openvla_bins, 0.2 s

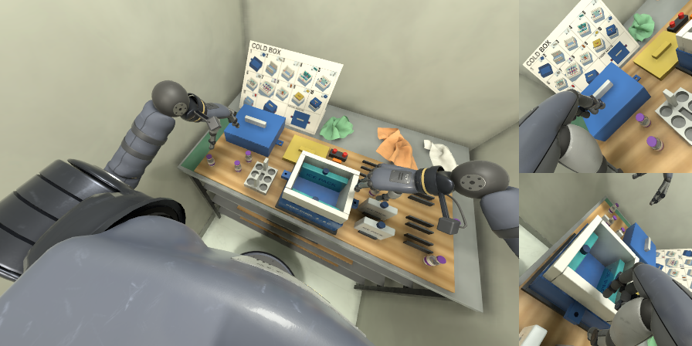R 324 60 547, 6 39 92, -90 -38 22, 30, tips 15 16 125, 15 77 126, 7 43 74, -10 40 63, -21 39 59. L -115 -125 601, 0 50 87, -60 69 -40, 96, tips 15 12 123, 21 -106 124, 4 -106 125, -13 -107 122, -28 -104 102. Base. Camera 684, 0 -50 -87

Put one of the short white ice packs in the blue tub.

151 156 120 110 120 133 78 128 128 128 128 128 128 128 128 128 128 128 130 128 128 128 128 128 128 128 128 128 255 128 128 128 128 128 128 128 128 128 128 128 128 128 128 128 128 128 128
